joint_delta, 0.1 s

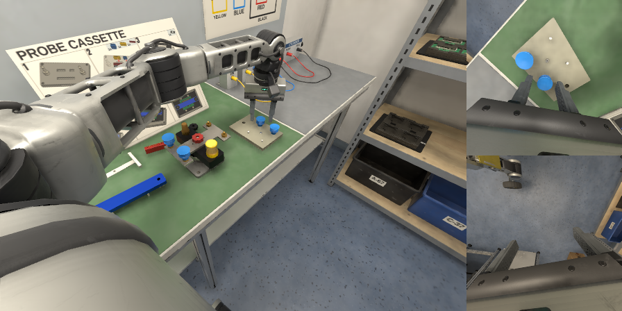R joints -5 123 7 114 -59 78 -80, 351 -370 206, 0 0 -100, 97 24 0, 110. L joints 80 32 -79 50 -99 89 -133, 590 295 45, 0 -1 -100, -49 87 0, 46. Torso joints 399. Base. Head 36 46. Camera 105 48 423, 56 41 -72, 59 -80 0

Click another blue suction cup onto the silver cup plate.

L492501498500498491500500 B500500500 E499500
